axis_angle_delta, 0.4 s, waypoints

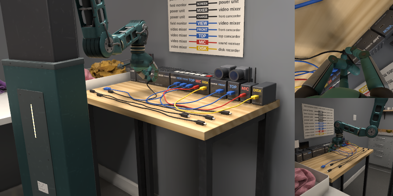R 463 25 57, 58 0 -82, 82 1 58, 21, tips 0 30 105, 11 7 154, -12 7 154. Base. Camera -724 -786 355, 79 55 -26, 56 -83 -5

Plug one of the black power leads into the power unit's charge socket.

position: 3.4 -1.2 -1.4; rotation: 0.00 0.08 -1.00 13.6; gripper: 0.6; thumb: 0.0 0.0 0.0; index: -1.5 -0.9 -0.9; middle: 1.5 -0.9 -0.9
